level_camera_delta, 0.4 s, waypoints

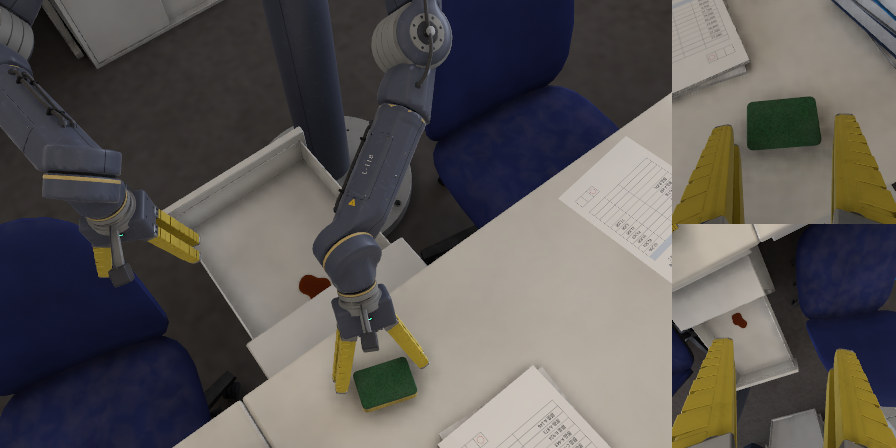R -375 835 425, 0 100 0, -99 0 -13, 110. L -27 1021 283, 17 80 -57, -96 0 -28, 110. Camera 1751, -9 87 49, 99 10 0

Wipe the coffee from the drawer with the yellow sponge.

L501507496499501499467
